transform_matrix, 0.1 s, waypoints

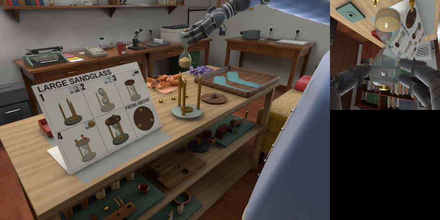R 648 -189 363, 48 72 -50, -84 55 0, 49, tips 0 -36 176, 15 34 178, -15 36 178. Base. Camera 25 578 493, 63 -64 -44, -71 -70 -1
matrix: -0.273 -0.836 0.476 0.648 -0.417 0.549 0.724 -0.189 -0.867 -0.001 -0.499 0.363; gripper: 0.049; thumb: 0.000 -0.036 0.176; index: 0.015 0.034 0.178; middle: -0.015 0.036 0.178
base: 0.000 0.000 0.000

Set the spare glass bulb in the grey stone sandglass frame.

matrix: -0.275 -0.836 0.476 0.626 -0.415 0.549 0.725 -0.194 -0.867 0.002 -0.498 0.318; gripper: 0.034; thumb: 0.000 -0.022 0.173; index: 0.015 0.024 0.175; middle: -0.015 0.025 0.175
